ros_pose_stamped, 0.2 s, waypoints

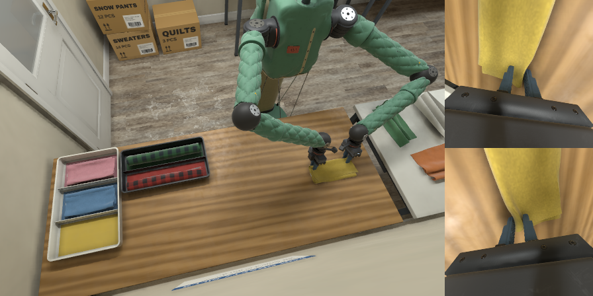R 719 -20 18, 34 0 -94, 94 0 34, 18. L 722 186 19, 35 0 -94, -94 1 -35, 23. Base. Camera 1063 -653 1272, -42 10 -90, 23 97 1
right_pose: {position: {x: 0.7190, y: -0.0197, z: 0.0179}, orientation: {x: 0.698, y: 0.696, z: 0.122, w: 0.120}}
right_gripper: {position: 0.0181}
left_pose: {position: {x: 0.7215, y: 0.1861, z: 0.0188}, orientation: {x: -0.694, y: 0.698, z: -0.124, w: 0.124}}
left_gripper: {position: 0.0226}
base: {forward: 0.0000, left: 0.0000, turn_left: 0.000}

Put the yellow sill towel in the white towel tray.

right_pose: {position: {x: 0.7182, y: -0.0201, z: 0.0168}, orientation: {x: 0.701, y: 0.696, z: 0.112, w: 0.112}}
left_pose: {position: {x: 0.7211, y: 0.1859, z: 0.0176}, orientation: {x: -0.696, y: 0.700, z: -0.112, w: 0.112}}
left_gripper: {position: 0.0232}
base: {forward: -0.0001, left: 0.0000, turn_left: 0.000}
